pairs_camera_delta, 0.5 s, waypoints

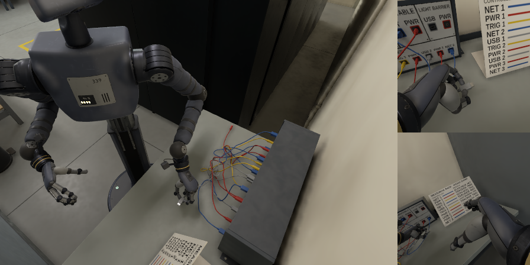R -434 187 784, 87 33 36, 8 63 -77, 96, tips 15 -12 123, 21 106 124, 4 106 125, -13 107 122, -28 104 102. L -73 294 929, -33 86 38, -81 -47 36, 5, tips 19 -33 107, 18 -60 109, 6 -45 63, -10 -41 56, -22 -41 51. Base. Camera 979, 3 -64 -77

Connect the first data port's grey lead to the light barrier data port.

R: position x=+0 y=+0 z=+0 thumb thumb_x=+0 thumb_y=+0 thumb_z=+0 index index_x=+0 index_y=+0 index_z=+0 middle middle_x=+0 middle_y=+0 middle_z=+0 ring ring_x=+0 ring_y=+0 ring_z=+0 little little_x=+0 little_y=+0 little_z=+0 | L: position x=+42 y=-19 z=-44 rotation rx=+0.4 ry=-20.2 rz=-24.6 grip=-5 thumb thumb_x=+2 thumb_y=-23 thumb_z=-16 index index_x=+5 index_y=+24 index_z=-18 middle middle_x=+0 middle_y=+0 middle_z=+0 ring ring_x=-1 ring_y=-1 ring_z=+0 little little_x=+0 little_y=+0 little_z=+0 | base forward=+0 left=+0 turn_left=+0.0
